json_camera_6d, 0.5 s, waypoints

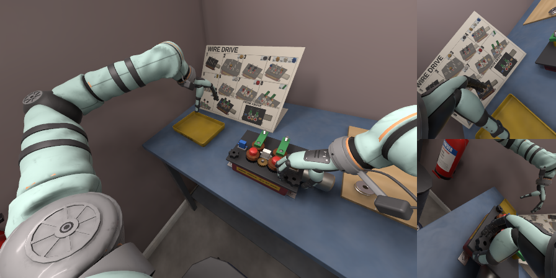R 209 101 341, 14 70 70, -80 -34 50, 34, tips 13 15 105, 20 63 106, 6 62 105. L -6 -133 524, 14 70 70, -72 55 -42, 81, tips 13 10 103, 20 -89 104, 5 -90 105. Base. Camera 415, -13 -70 -70
{"right": {"position": [0.209, 0.101, 0.341], "rotation": [-0.584, 0.627, -0.516, -0.800, -0.337, 0.496], "gripper": 0.034, "thumb": [0.013, 0.015, 0.105], "index": [0.020, 0.063, 0.106], "middle": [0.006, 0.062, 0.105]}, "left": {"position": [-0.006, -0.133, 0.524], "rotation": [0.681, 0.445, -0.582, -0.720, 0.554, -0.419], "gripper": 0.081, "thumb": [0.013, 0.010, 0.103], "index": [0.020, -0.089, 0.104], "middle": [0.005, -0.090, 0.105]}, "base": [0.000, 0.000, 0.000]}

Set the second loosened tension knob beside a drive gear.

{"right": {"position": [0.204, 0.077, 0.321], "rotation": [-0.586, 0.626, -0.515, -0.798, -0.338, 0.498], "gripper": 0.036, "thumb": [0.013, 0.015, 0.105], "index": [0.020, 0.063, 0.105], "middle": [0.005, 0.064, 0.106]}, "left": {"position": [-0.006, -0.133, 0.524], "rotation": [0.680, 0.444, -0.583, -0.720, 0.554, -0.419], "gripper": 0.081, "thumb": [0.013, 0.010, 0.103], "index": [0.020, -0.089, 0.104], "middle": [0.005, -0.090, 0.105]}, "base": [0.000, 0.000, 0.000]}
